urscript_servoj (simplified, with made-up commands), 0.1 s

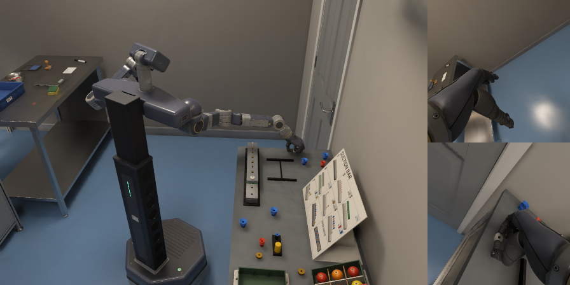R joints 3 69 82 50 -76 -46 11, 598 -546 848, 0 -1 -100, 49 -87 0, 7, tips 18 30 106, 18 62 108, 6 44 72, -10 40 63, -21 39 57. L joints 85 76 -60 109 56 -98 43, 426 450 1072, 0 -1 -100, -82 -57 0, 96, tips 15 12 123, 21 -106 124, 4 -106 125, -13 -107 122, -28 -104 102. Torso joints 577. Base. Camera -975 -1102 2023, 67 48 -56, 57 -82 -2
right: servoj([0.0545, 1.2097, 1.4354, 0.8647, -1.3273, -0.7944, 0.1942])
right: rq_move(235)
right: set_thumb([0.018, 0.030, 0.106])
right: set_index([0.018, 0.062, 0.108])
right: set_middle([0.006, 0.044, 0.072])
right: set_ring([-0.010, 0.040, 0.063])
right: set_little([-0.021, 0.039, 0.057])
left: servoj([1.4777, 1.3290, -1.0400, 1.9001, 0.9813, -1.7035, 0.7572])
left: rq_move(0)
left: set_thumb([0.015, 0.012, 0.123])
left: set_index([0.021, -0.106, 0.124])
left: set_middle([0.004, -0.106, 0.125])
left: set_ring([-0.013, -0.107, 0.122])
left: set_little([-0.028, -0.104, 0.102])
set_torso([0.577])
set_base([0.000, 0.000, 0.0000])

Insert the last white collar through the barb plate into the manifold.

right: servoj([0.0044, 1.2294, 1.4380, 0.9503, -1.3066, -0.8306, 0.1478])
right: rq_move(255)
right: set_thumb([0.017, 0.033, 0.105])
right: set_index([0.019, 0.056, 0.106])
right: set_middle([0.006, 0.044, 0.069])
right: set_ring([-0.010, 0.040, 0.060])
right: set_little([-0.020, 0.039, 0.054])
left: servoj([1.4788, 1.3285, -1.0399, 1.9002, 0.9815, -1.7031, 0.7562])
set_base([0.000, 0.000, 0.0001])
